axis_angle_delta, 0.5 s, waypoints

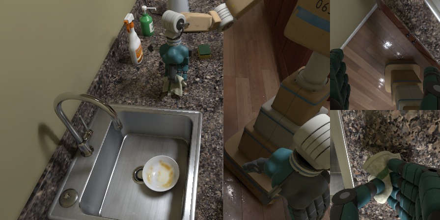R 535 -375 958, 7 6 -100, -74 -66 -9, 4, tips 0 -13 177, 43 17 182, 14 17 182, -14 17 182, -43 17 182. L 652 241 1037, 0 0 -100, 0 -100 0, 156, tips 0 97 180, 43 -93 183, 14 -93 183, -14 -93 183, -43 -93 183. Camera 974 258 1650, -32 -56 -77, -81 58 -8

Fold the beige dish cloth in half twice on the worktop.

right position: 4.8 -1.4 2.2; rotation: 0.66 -0.73 -0.17 10.2; gripper: 0.0; thumb: 0.0 1.3 -0.6; index: 0.0 -0.5 -0.2; middle: 0.0 -0.6 -0.2; ring: 0.0 -0.6 -0.2; little: 0.0 -0.5 -0.2
left position: 0.0 0.0 0.0
